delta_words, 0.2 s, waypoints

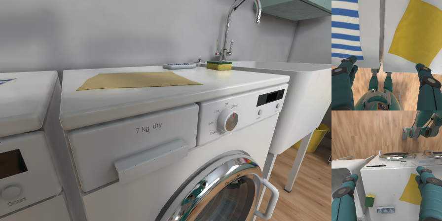R 272 -166 317, 0 100 0, -85 0 -53, 126, tips 0 -75 146, 12 73 147, -12 73 147. L -180 -113 282, 0 100 0, 85 0 53, 126, tips 0 75 146, 12 -74 147, -12 -74 147. Camera 64, 0 35 93, 100 0 0

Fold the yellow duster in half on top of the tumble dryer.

R left 11 down 6 away 5 ccw 4 close 17t500512500i500488500m500488500 L right 1 down 5 away 5 ccw 4 close 16t500488500i500512500m500512500
